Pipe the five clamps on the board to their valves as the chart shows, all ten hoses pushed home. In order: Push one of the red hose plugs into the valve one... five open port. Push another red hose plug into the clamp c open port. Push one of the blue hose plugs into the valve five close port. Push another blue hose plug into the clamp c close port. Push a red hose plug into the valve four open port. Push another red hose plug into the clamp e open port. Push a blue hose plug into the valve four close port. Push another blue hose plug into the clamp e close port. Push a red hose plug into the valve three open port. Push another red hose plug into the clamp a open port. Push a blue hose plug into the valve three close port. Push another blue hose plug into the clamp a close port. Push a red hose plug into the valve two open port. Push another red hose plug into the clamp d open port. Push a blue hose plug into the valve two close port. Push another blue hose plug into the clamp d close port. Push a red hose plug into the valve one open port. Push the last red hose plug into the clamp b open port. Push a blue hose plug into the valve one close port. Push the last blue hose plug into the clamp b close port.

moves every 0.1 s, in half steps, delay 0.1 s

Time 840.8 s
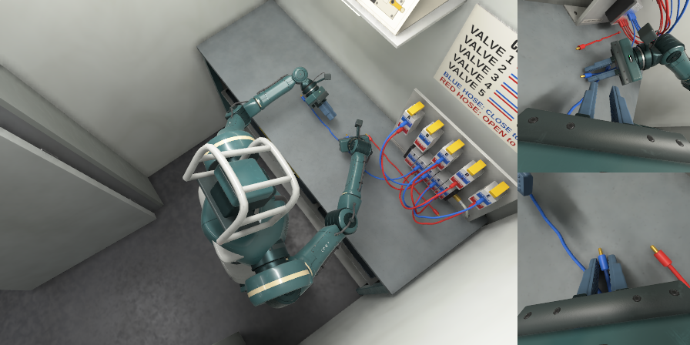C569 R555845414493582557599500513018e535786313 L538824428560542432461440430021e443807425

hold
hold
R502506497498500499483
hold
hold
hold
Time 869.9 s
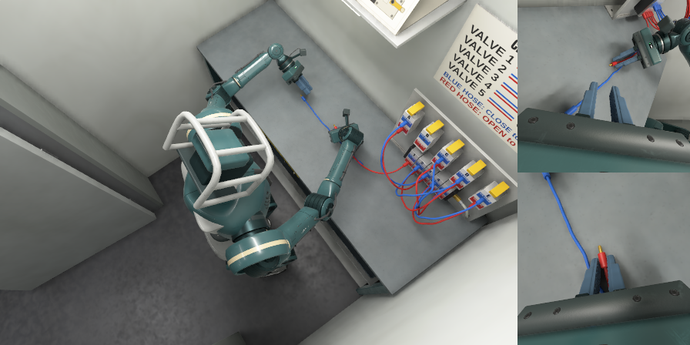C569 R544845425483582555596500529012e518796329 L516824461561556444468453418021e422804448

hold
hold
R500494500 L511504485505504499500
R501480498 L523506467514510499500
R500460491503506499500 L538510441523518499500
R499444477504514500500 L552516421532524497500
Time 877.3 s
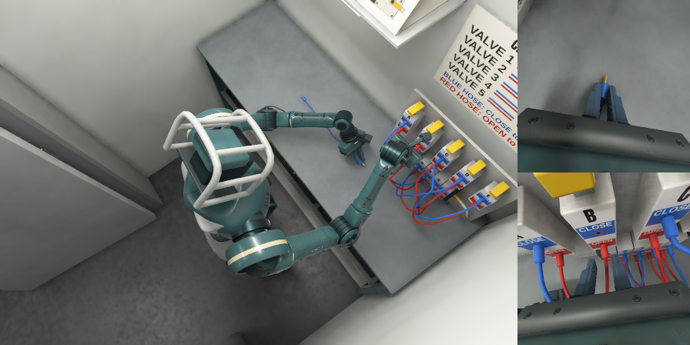C569 R596786374550576540561501421025e536793304 L565842386537579452425495434011e472811424

R414468490518466489500 L508476491460478505500
R409472494519460488500 L509480492458476506500
R427482495515466490500 L507486495465480505500
R464492498507484495500 L504494498e493498512
L501500498e497482533
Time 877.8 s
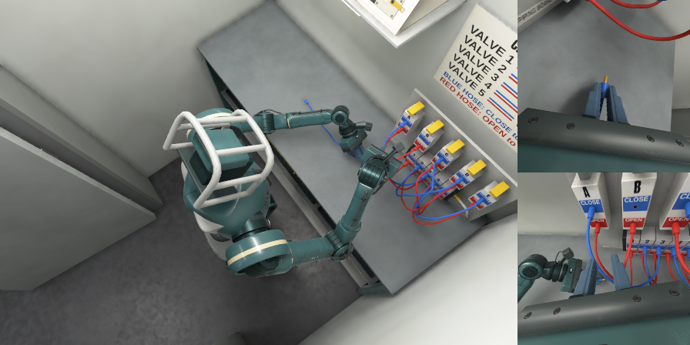C569 R576778371542564564582504443025e531803296 L567836384545562436439469427011e468814423

L502500501500500500500e502476538
R496500502500496500497 L500498500497498501500e500478532
R468500505504482498500 L502494497482490503500e491494516
R434500506507464495500 L507486495465480505500
R420508507506454497500 L508486493458476506500
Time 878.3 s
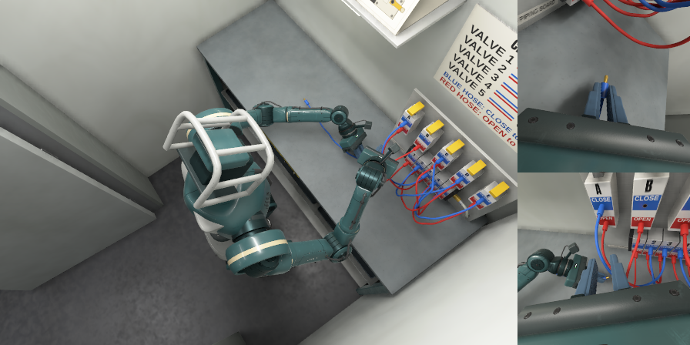C569 R570779372536562570587504451022e529806294 L568836384548557433444461427011e467812428

R420514512502452497500 L509484492455476507500
R420518515501452498500 L510484490453474506500
R420520515501450498500 L509482492453474506500
R421518513501450498500 L509482492455474507500
R421518513501452498500 L512482491455474507500
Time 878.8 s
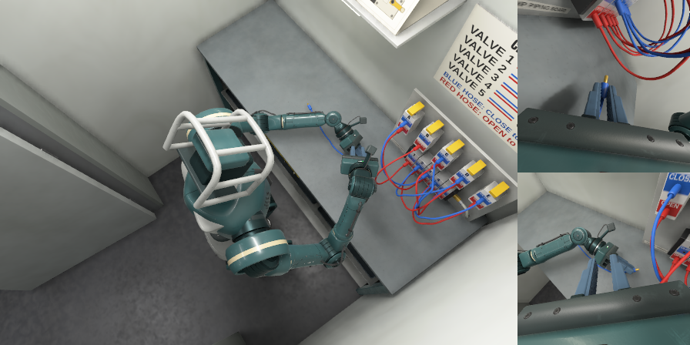C569 R548783375503559581600502496022e525810291 L570831381563529428464428440011e460820420

R429516512501454498500e489510512 L511480488455474507500
R437516510501460498500 L510480490455474507500
R452512507501470498500 L509480492455474507500
R469506506500480500500 L510482490455474507500
R485504503500490500500 L516482488455474507500
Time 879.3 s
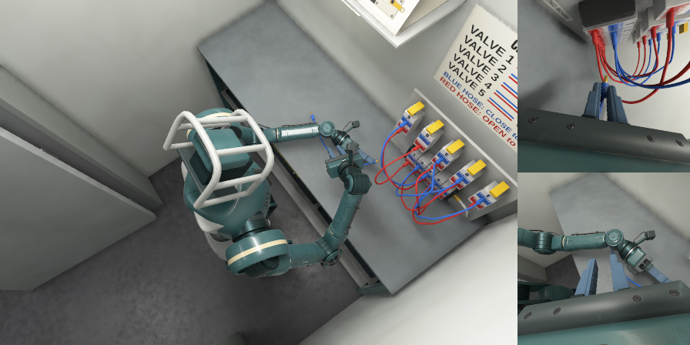C569 R531786378475559577595499531022e523812293 L573825378579504439481407470011e455827407

L520482489456476505500
L535484488460478505500
L554486487462478506500
L570486487469482506500e553484452
L579488487475486504500e564472468
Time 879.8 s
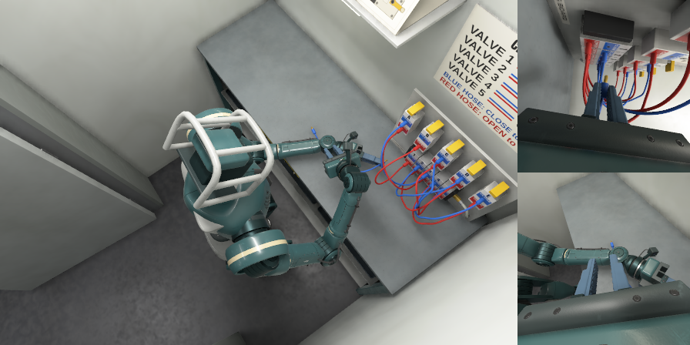C569 R530787378473559576594499534022e523812293 L584821375591487460488401505011e461827391

L569490491482490503500e562470480
L554494494492494502500e549472482
L534496496497496501500e534480489
L518498497e518488497
L507500499e507496499
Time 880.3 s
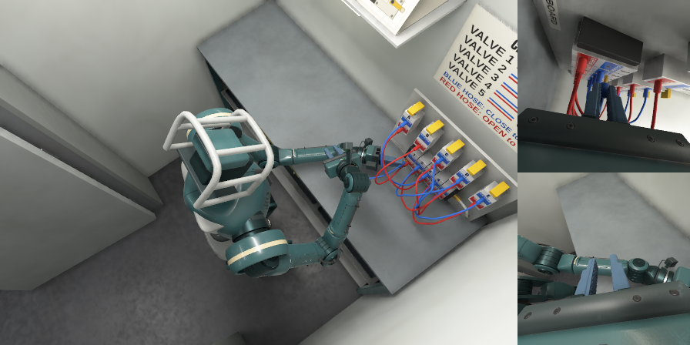C569 R530787378473559576594499534022e523812293 L599819373593484468489402515011e473820387

Le503500499
hold
hold
hold
L500500500
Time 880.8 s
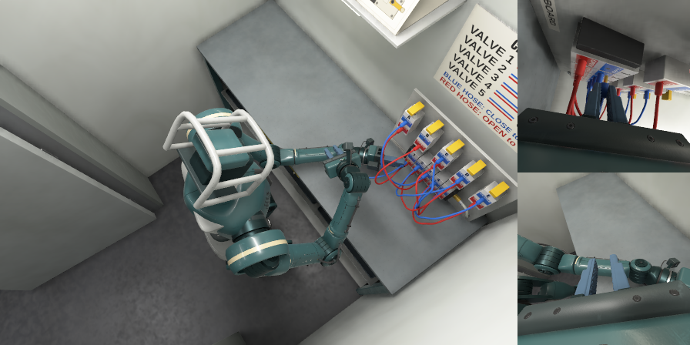C569 R530787378473559576594499534022e523812293 L599819373593485468489402515011e473820387

hold
L505500503499500502500
L510498506498502503500
L511498509
L509500508
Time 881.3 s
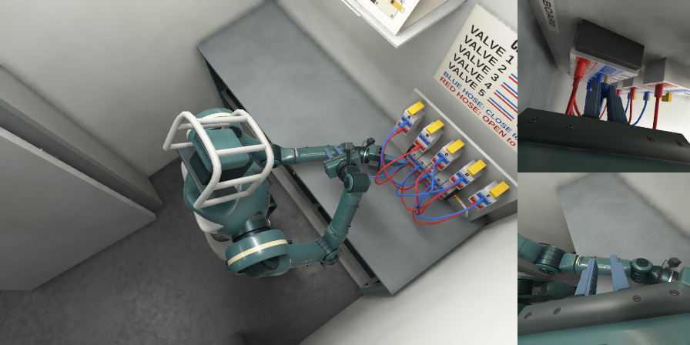C569 R530787378473559576594499534022e523812293 L601819374593486467490402516011e475819388

L510500506
L512500507
L513500510
L517498514
L519498515
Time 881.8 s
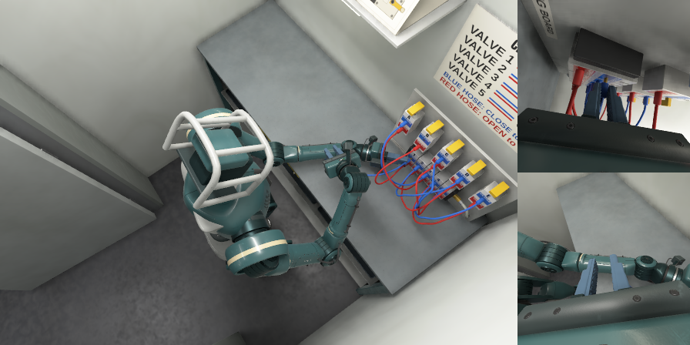C569 R530787378473559576594499534022e523812293 L603819376593486466491402516011e478817389

L521498516
L521498516
L517500514
L508500507
L500500500
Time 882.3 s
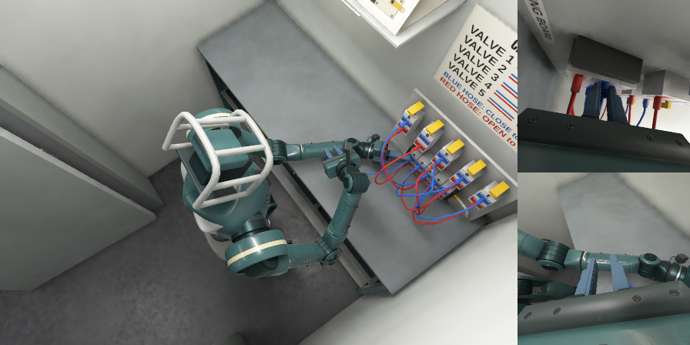C569 R530787378473559576594499534022e523812293 L604819377593485465490402516011e480816389

L498500496
hold
hold
hold
hold
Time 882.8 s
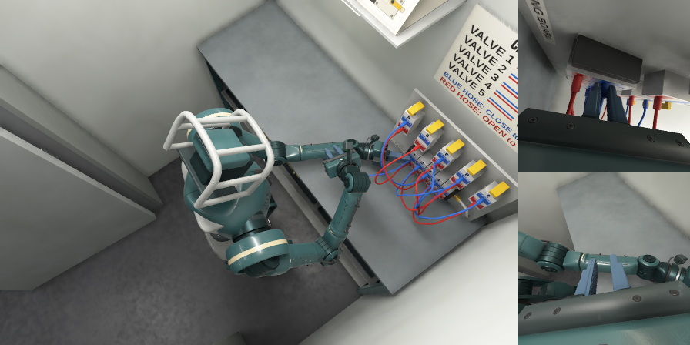C569 R530787378473559576594499534022e523812293 L604819377593486467491402516011e479816389

hold
L497500498500500500513
hold
hold
L500500500
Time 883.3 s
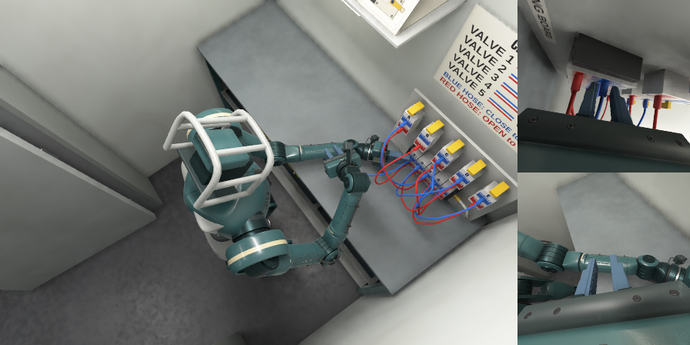C569 R530787378473559576594499534022e523812293 L604819377593486467490402516024e479817388

hold
L494502503
L482504508
L462508522
R498502499498498499500 L443510536
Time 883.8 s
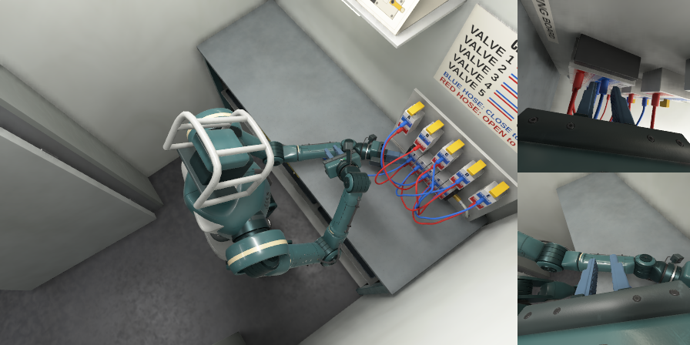C569 R530787378473559576594499534022e523812293 L600820379594486468491402516024e474820390

R488520500495492497500 L427514551
R474542501490482494500 L419514562504502498497
R460570505485468489500 L419510565511506497500e425522563
R455594511482460487500 L426506561520512497500
R474606529480458486500 L434504555530518496500
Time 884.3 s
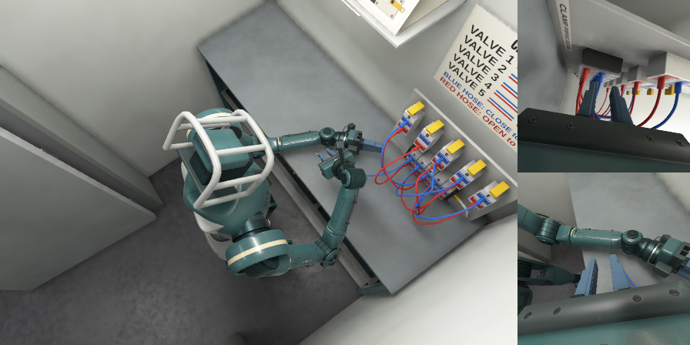C569 R522802379462569562584497554022e521813293 L578823394592488462491401508021e454827405

R503606548480462486500 L442502550538520494500
R519608559482466487500e507478557 L446500550542522494500
R521608560485468489500 L447500548544524495500
R512592548489476491500 L448500546544524495500
R503568532492484493500 L449500545542524494500
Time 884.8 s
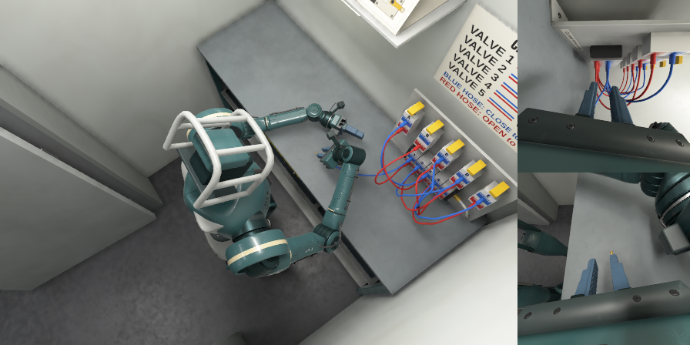C569 R525831393453581537562500578022e523808307 L563823408581504442485405472021e444822425

R498536515497492494500 L447500544542524494500
R499512506 L446502545544524495500
L446502545544524495500
L447502544544524495500
L451502541540522495500
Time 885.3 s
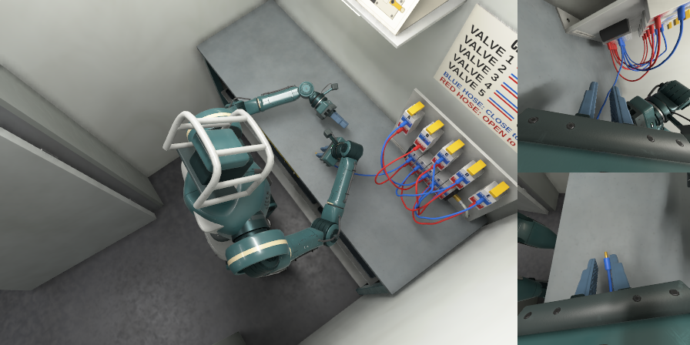C569 R524835395454582534559500580022e522807309 L547824420567528432471425440021e438813439

L456500537534520496500
L468500528526514499500
L479502516517510498500
L490502506510506499500
L496500502
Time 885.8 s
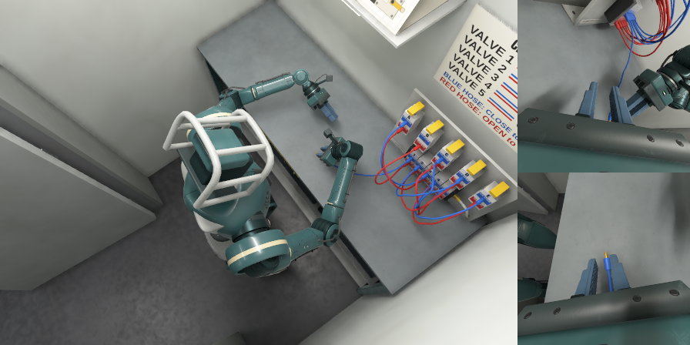C569 R524835396455582534560500580022e522807309 L539824427559542432462440430021e435808445

hold
hold
R504518500499504502500
R507534499501508503500
R505538499
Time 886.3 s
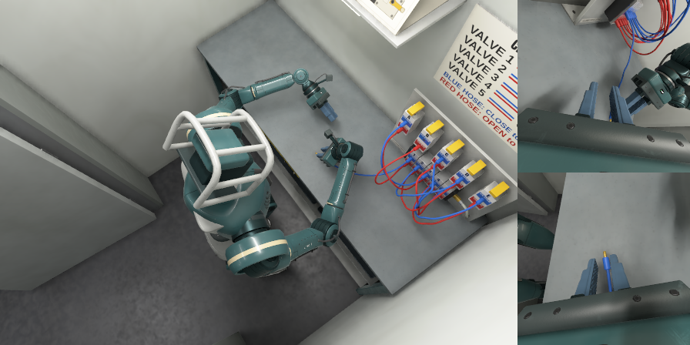C569 R525839396455582535562501578022e521808308 L539824427559542432462440430021e435807446

R503534499
R500528500
R500520500500502500500
R500512500
hold
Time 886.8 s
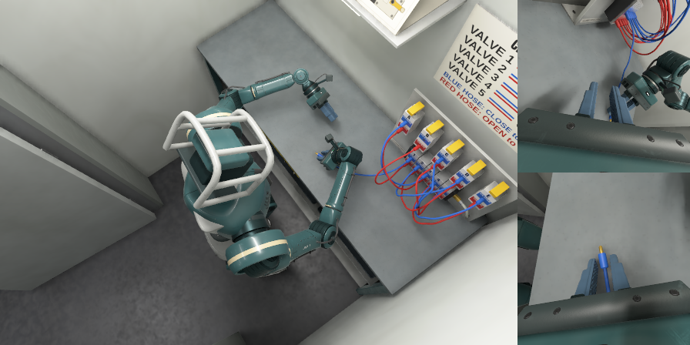C569 R525845395455581536563500578022e520810308 L539824427559542432462440430021e435807445

hold
R500504500498500499479
hold
hold
hold
hold
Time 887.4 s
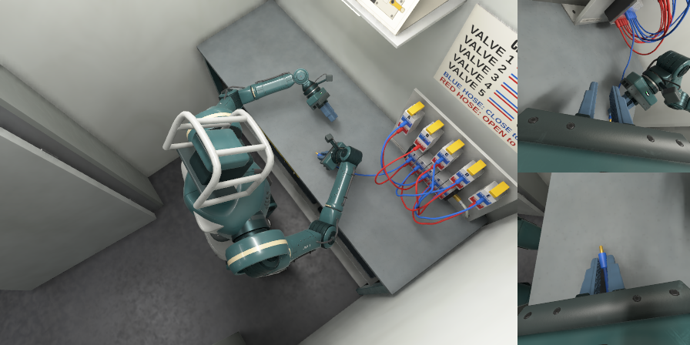C569 R526845396455582536563500578012e520810308 L539824427559542432462440430021e435808445

hold
R499494497500500500500
R502480497500502500500
R510454494502508501500
R520434486503516502500
R535416474507528504500
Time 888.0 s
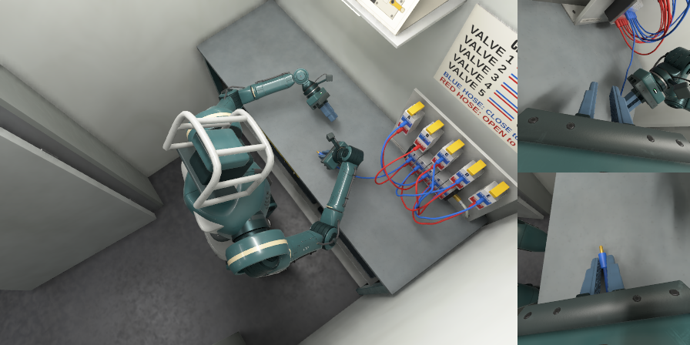C569 R528836394458581540568500573012e522809305 L539824427559542432462440430021e435808445

R550404464510538503500
R558398459511544504500
R561396457510548506500
R563394453510548506500
R565394454511548504500
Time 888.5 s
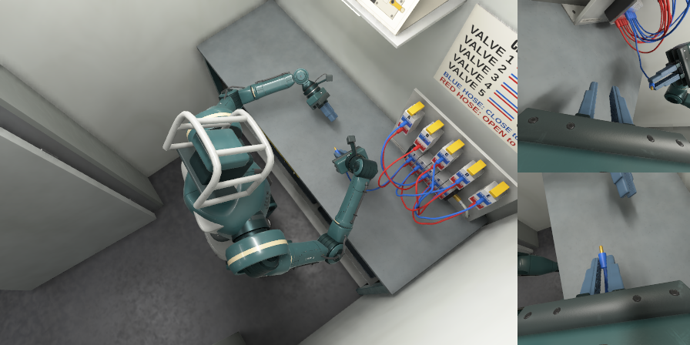C569 R544808382476575562592497539012e527808293 L539824427559542432462440430021e435808445

R564396456511550504500
R564400456510550503500e520480489
R563410462507550504500
R562428471504550505500
R564450484500550504500
